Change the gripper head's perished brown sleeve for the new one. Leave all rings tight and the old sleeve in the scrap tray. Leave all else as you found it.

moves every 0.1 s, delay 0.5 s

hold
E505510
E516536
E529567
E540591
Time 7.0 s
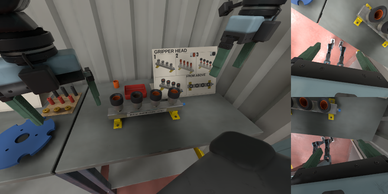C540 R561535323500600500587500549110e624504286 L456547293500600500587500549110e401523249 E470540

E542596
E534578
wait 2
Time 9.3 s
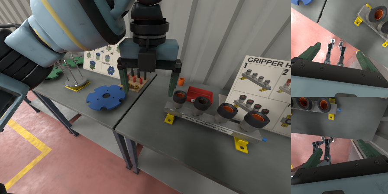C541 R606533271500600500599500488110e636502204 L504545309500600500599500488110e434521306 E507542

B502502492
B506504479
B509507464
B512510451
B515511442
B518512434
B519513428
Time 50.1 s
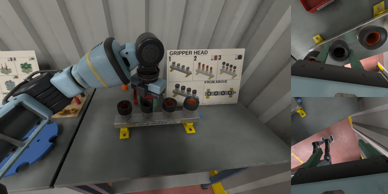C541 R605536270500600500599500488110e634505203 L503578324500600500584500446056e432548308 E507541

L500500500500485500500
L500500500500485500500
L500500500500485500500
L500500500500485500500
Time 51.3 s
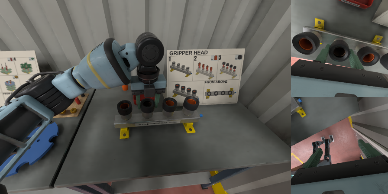C541 R605536270500600500599500488110e634505203 L503578324500600500599500512056e432550308 E507541

L500500500500470500500
L500500500500469500500
L500500500500469500500
L500500500500470500500
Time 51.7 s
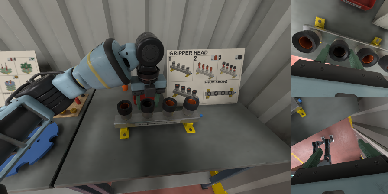C541 R605536270500600500599500488110e634505203 L503578324500600500599500515056e432550308 E507541

L500500500500469500500
L500500500500470500500
L500500500500474500500
L500500500500486500500
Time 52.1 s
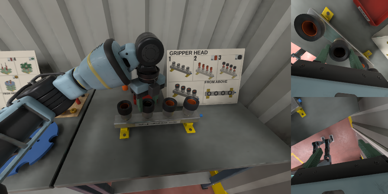C541 R605536270500600500599500488110e634505203 L503578324500600500580500560056e432551308 E507541

hold
hold
hold
hold
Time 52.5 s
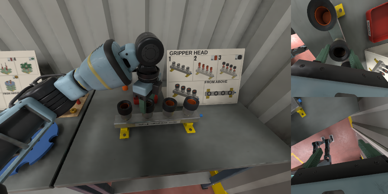C541 R605536270500600500599500488110e634505203 L503578324500600500546500589056e433552308 E507541

L500499500
Le498494500
L500498500
L500500500e501503500
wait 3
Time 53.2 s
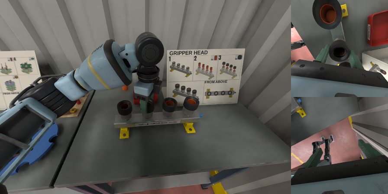C541 R605536270500600500599500488110e634505203 L503578324500600500539500592056e433552308 E507541

hold
hold
hold
hold
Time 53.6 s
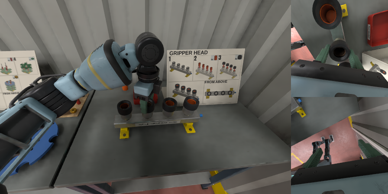C541 R605536270500600500599500488110e634505203 L503578324500600500539500592056e433552308 E507541

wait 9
L500500500500500500515
hold
hold
hold
hold
hold
hold
hold
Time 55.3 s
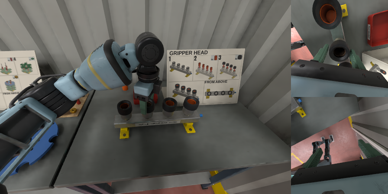C541 R605536270500600500599500488110e634505203 L503578324500600500539500592071e433552308 E507541

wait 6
L500500500500507500500
L500500500500519500500
L500500500500528500500
L500500500500530500500
L500500500500530500500
L500500500500531500500
L500500500500531500500
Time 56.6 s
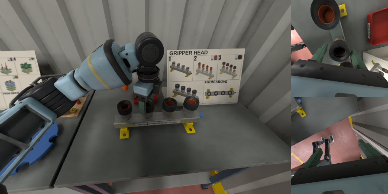C541 R605536270500600500599500488110e634505203 L503578324500600500547500588071e433552308 E507541

L500500500500531500500
L500500500500531500500
L500500500500530500500
L500500500500530500500
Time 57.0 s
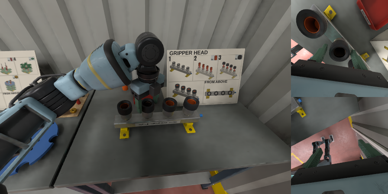C541 R605536270500600500599500488110e634505203 L503578324500600500581500559071e433552308 E507541

L500500500500531500500
L500500500500531500500
L500500500500530500500
L500500500500530500500
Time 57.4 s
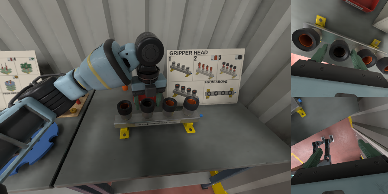C541 R605536270500600500599500488110e634505203 L503578324500600500599500516071e433551308 E507541

L500500500500531500500
L500500500500531500500
L500500500500530501500
L500500500500530501500
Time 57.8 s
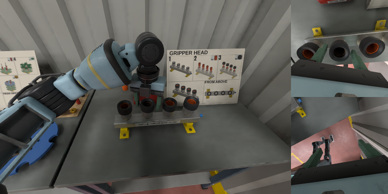C541 R605536270500600500599500488110e634505203 L503578324500600500595499470071e433551308 E507541

L500500500500530500500
L500500501500531500500
L500500500500531500500
L500500500500530500500
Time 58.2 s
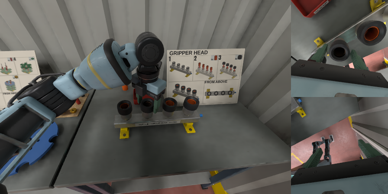C541 R605536270500600500599500488110e634505203 L503578324500600500572500430071e433551308 E507541

L500500500500530500500
L500500500500530500500
L500500500500531500500
L500500500500531500500
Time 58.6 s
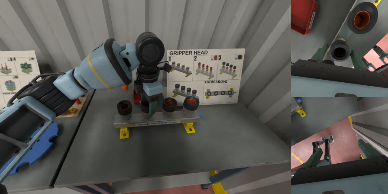C541 R605536270500600500599500488110e634505203 L503578324500600500538500408071e433551308 E507541

L500500500500524500500
L500500500500511500500
hold
hold
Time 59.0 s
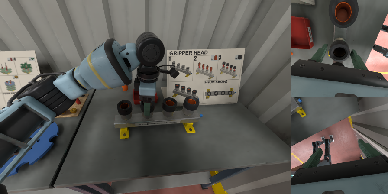C541 R605536270500600500599500488110e634505203 L503578324499600500488500401071e433551308 E507541

hold
hold
hold
hold
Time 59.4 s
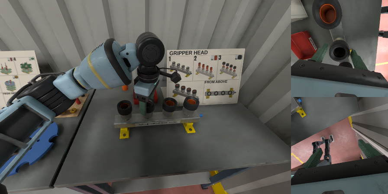C541 R605536270500600500599500488110e634505203 L503578324499600500461500408071e433550308 E507541

L500500500500500500492
hold
hold
L500500500500500500492
hold
L500500500500500500492
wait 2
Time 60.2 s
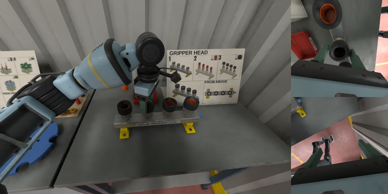C541 R605536270500600500599500488110e634505203 L503578324499600500461500408063e433550308 E507541

hold
hold
hold
hold
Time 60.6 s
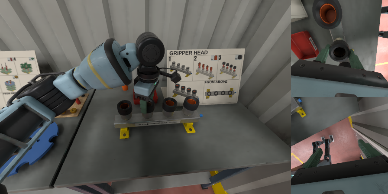C541 R605536270500600500599500488110e634505203 L503578324499600500461500408056e433550308 E507541

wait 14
L500500500500491500500
L500500500500475500500
L500500500500464500500
L500500500500461500500
L500500500500461500500
L500500500500460500500
L500500500500460500500
L500500500500461500500
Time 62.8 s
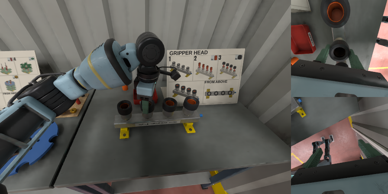C541 R605536270500600500599500488110e634505203 L503578324499600500485500401056e433551308 E507541

L500500500500461500500
L500500500500460500500
L500500500500460500500
L500500500500461500500
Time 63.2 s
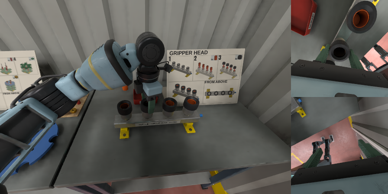C541 R605536270500600500599500488110e634505203 L503578324500600499543500410056e434552308 E507541

L500500500500460500500
L500500500500460500500
L500500500500461500500
L500500500500461500500
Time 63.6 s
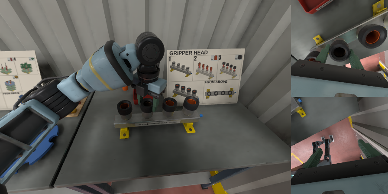C541 R605536270500600500599500488110e634505203 L503578324500600499586500449056e434554308 E507541

L500500500500461500500
L500500500500460500500
L500500500500460500500
L500500500500460500500
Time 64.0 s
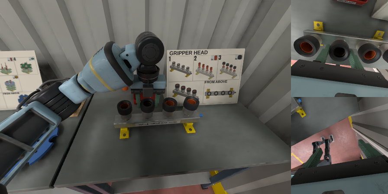C541 R605536270500600500599500488110e634505203 L503578324500600499600500507056e435556308 E507541

L500500500500461501500
L500500500500470501500
L500500500500485500500
hold
